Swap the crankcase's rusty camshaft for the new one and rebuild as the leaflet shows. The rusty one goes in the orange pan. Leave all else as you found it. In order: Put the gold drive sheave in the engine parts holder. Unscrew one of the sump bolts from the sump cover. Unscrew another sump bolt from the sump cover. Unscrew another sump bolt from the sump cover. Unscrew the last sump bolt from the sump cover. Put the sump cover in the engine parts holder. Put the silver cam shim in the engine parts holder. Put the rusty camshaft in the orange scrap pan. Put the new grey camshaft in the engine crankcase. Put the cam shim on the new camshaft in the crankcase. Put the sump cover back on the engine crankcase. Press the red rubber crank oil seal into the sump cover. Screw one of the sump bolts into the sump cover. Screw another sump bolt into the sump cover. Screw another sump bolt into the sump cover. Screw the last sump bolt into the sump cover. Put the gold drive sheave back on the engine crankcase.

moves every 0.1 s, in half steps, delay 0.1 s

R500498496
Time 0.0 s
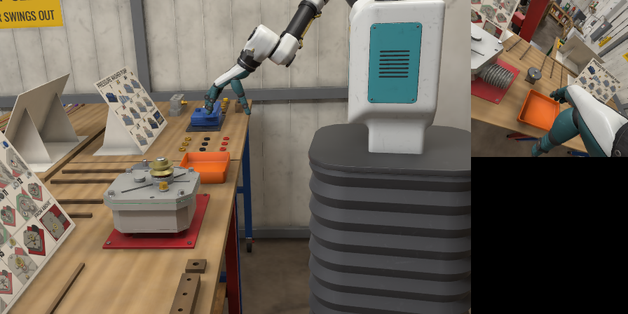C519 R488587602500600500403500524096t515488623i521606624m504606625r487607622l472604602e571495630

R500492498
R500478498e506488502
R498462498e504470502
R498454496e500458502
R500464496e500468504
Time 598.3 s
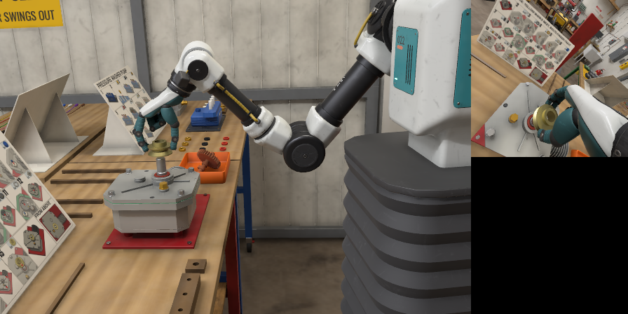C519 R448588529500600500400500508049t515514625i524577625m506578625r490543555l478542550e533591523

hold
hold
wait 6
R500504496
R498514496
R500520496
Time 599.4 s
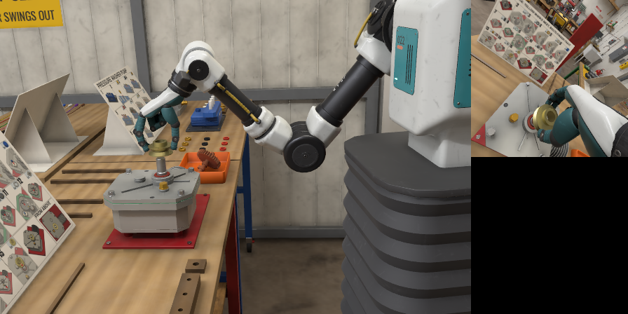C519 R449589529500600499400500508049t515514625i524577625m506578625r490543555l478542550e533591523

R501518497
R503510496
hold
hold
hold
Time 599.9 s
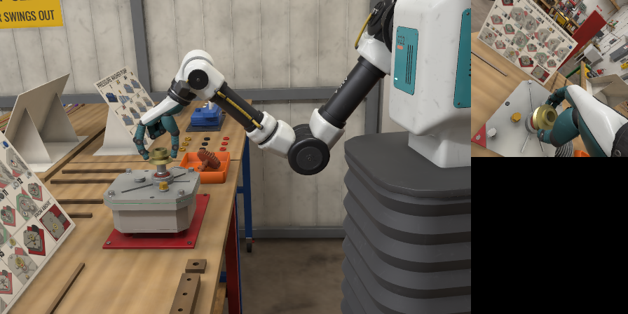C519 R448593529500600499400500508049t515513625i524577625m506578625r490543555l478542550e535593523

R502502499
R502510499
R504520498
R504526498
R502524499
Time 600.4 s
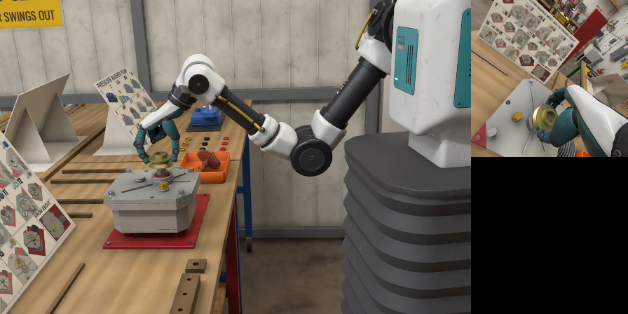C519 R448597529500600499400500508049t515513625i524577625m506578625r490543555l478542550e536594523

R502518499
R504508498
hold
Rt500530493m501485496
R502500499
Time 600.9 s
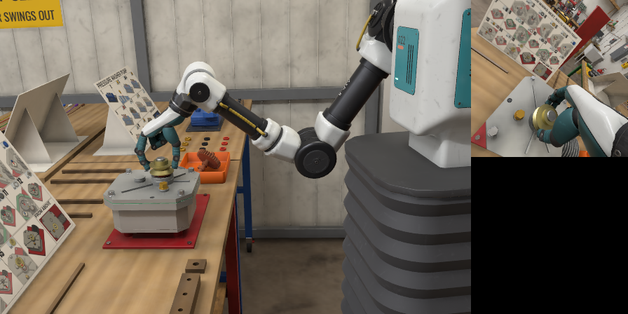C519 R448600529500600500400500508049t516513625i524577625m506578625r490543555l478542550e539595523

hold
Rt500516498i499493499m500492498
Rt501500500i499500500m499500500
Rt500498500i500502500m499502500
R504498498t500496500i500504500m500504500
R504496498t499491500i500510500m500510500r500499502l500499501
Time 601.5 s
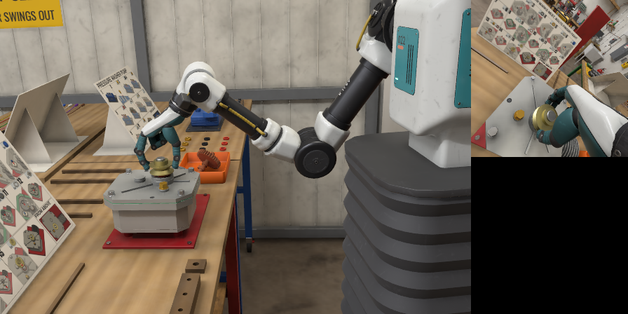C519 R448600529500600500400500508054t516511625i524579625m506580625r490543555l478542550e539595523

Rt499490500i500512500m500511500r500498506l501498505
R501486497t500495500i500508500m500507500r500499504l500499504
R501476497t500499500i500502500m500502500r501498504l501499506
R501454497t500501500r500499505
R503430496l501499504
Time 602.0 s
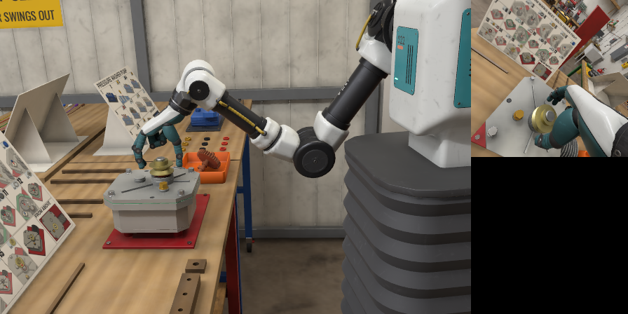C519 R448598529500600499400500508073t515502625i524591625m506591625r490541561l478540555e538594523

R503410496r500501503
R503400496
R502414499r500500501
R502436499
R504462498
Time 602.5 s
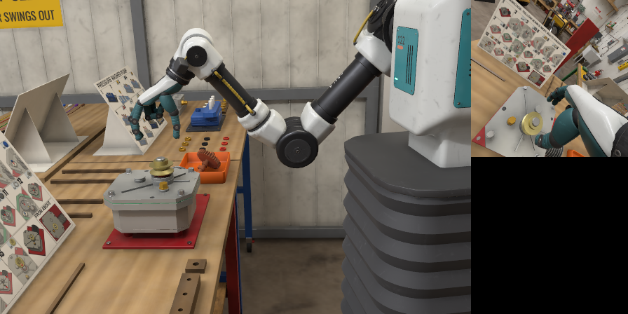C519 R448579529500600500400500508072t515503625i524590625m506590625r490540565l479539559e528587523

hold
R503492496
hold
hold
hold
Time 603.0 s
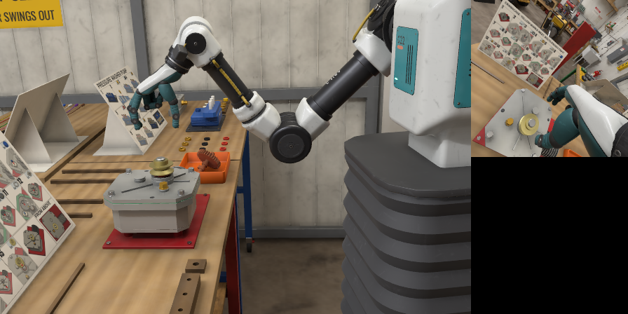C519 R448575529500600500400500508072t515503625i524590625m506590625r490540566l479539559e525585522

hold
hold
hold
hold
hold
